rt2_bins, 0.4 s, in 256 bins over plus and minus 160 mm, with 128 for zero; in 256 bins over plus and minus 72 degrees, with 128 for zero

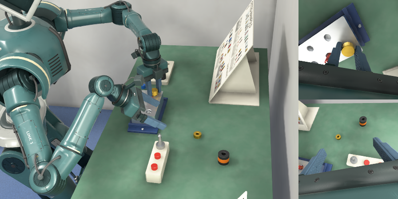R 467 -265 1035, 76 9 -64, 11 -99 0, 110. L 460 11 937, 0 1 -100, 85 52 0, 30. Base. Camera 460 -1263 1799, -1 82 -58, 100 -4 -8

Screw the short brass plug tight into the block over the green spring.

0 128 128 128 128 128 128 0 128 129 128 128 128 196 155 128 128 128
